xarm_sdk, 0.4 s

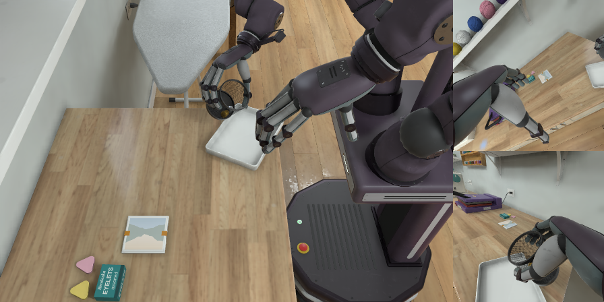R 510 69 122, 1 57 -82, 88 38 28, 64, tips 15 3 140, 21 80 140, 4 83 141, -13 86 136, -28 84 121. L 393 410 360, 0 0 -100, -100 0 0, 114, tips 15 24 137, 21 -109 141, 4 -109 141, -13 -110 136, -28 -111 118. Camera 521 845 811, 0 -66 -75, -100 0 0
right.set_servo_cartesian([510.5, 68.7, 121.7, 161.2, -30.2, 122.7])
right.set_gripper_position(474)
right.move_thumb(15.4, 2.7, 139.9)
right.move_index(20.8, 79.8, 140.3)
right.move_middle(4.3, 82.9, 140.7)
right.move_ring(-12.7, 86.1, 135.8)
right.move_little(-27.7, 84.0, 120.6)
left.set_servo_cartesian([392.6, 410.5, 360.2, 179.9, -0.1, -90.0])
left.set_gripper_position(850)
left.move_thumb(15.0, 24.4, 137.4)
left.move_index(21.1, -109.2, 140.6)
left.move_middle(4.0, -109.3, 140.5)
left.move_ring(-12.6, -110.0, 135.9)
left.move_little(-28.1, -111.1, 118.1)

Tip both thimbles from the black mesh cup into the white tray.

right.set_servo_cartesian([505.1, 39.6, 120.6, 160.1, -22.4, 123.9])
right.set_gripper_position(366)
right.move_thumb(13.8, 41.5, 133.9)
right.move_index(20.0, 59.8, 136.3)
right.move_middle(3.9, 69.8, 138.2)
right.move_ring(-12.3, 79.5, 135.3)
right.move_little(-27.1, 80.9, 120.8)
left.set_servo_cartesian([392.8, 410.5, 360.2, 179.9, 0.0, -90.0])
